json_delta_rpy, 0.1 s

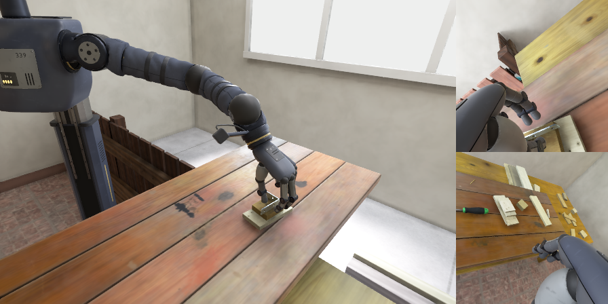R 591 20 267, 0 0 -100, 100 0 0, 96, tips 15 -12 123, 21 106 124, 4 106 125, -13 107 122, -28 104 102. L 465 733 49, 0 0 -100, -68 -73 0, 24, tips 15 -27 124, 24 -66 125, 6 -66 125, -10 -41 66, -22 -40 59. Camera 956 611 430, -89 3 -45, 3 100 2

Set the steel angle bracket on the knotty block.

{"left": {"position": {"x": -0.4, "y": -0.4, "z": 13.0}}}
